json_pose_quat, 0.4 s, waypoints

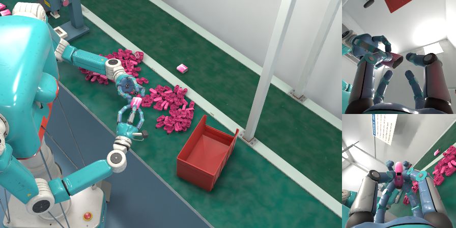R 414 68 173, 21 95 24, -24 29 -93, 20, tips 0 -16 122, 16 0 123, 0 18 123, -18 0 122. L 417 126 184, 51 -84 19, 85 45 -27, 40, tips 0 27 123, 27 0 123, 0 -27 123, -27 0 123. Camera 539 -938 1376, 1 64 -77, 100 2 3
{"right": {"position": [0.414, 0.068, 0.173], "rotation": [0.787, -0.596, 0.159, 0.032], "gripper": 0.020, "thumb": [0.000, -0.016, 0.122], "index": [0.016, 0.000, 0.123], "middle": [0.000, 0.018, 0.123], "ring": [-0.018, 0.000, 0.122]}, "left": {"position": [0.417, 0.126, 0.184], "rotation": [0.611, 0.234, 0.593, -0.469], "gripper": 0.040, "thumb": [0.000, 0.027, 0.123], "index": [0.027, 0.000, 0.123], "middle": [0.000, -0.027, 0.123], "ring": [-0.027, 0.000, 0.123]}}

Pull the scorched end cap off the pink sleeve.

{"right": {"gripper": 0.006, "thumb": [0.000, 0.009, 0.106], "index": [-0.021, 0.003, 0.091], "middle": [0.000, -0.020, 0.089], "ring": [0.019, 0.003, 0.091]}, "left": {"position": [0.415, 0.104, 0.178], "rotation": [0.581, 0.273, 0.597, -0.482], "gripper": 0.041, "index": [0.028, 0.000, 0.123], "middle": [0.000, -0.028, 0.123]}}
